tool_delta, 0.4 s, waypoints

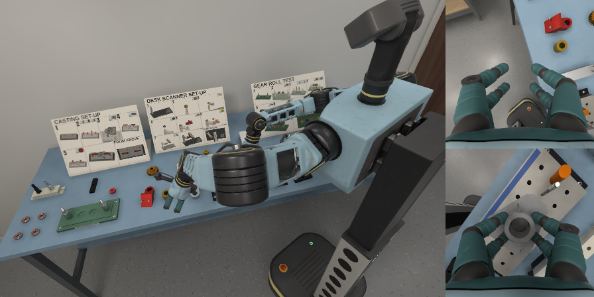R 39 802 747, -21 94 -27, -79 0 61, 33, tips 19 -25 131, 19 25 131, -19 24 131, -19 -24 131. L -234 689 500, -47 88 5, 11 0 99, 34, tips 19 25 131, 19 -25 131, -19 -25 131, -19 25 131. Base. Camera 1740, -6 67 74, 100 9 0

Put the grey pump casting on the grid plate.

R499500502500500500467t499512496i502479493m502482494r502519494 L500500500499500501501t500500500i500500500m500500500r500499500 B500501500
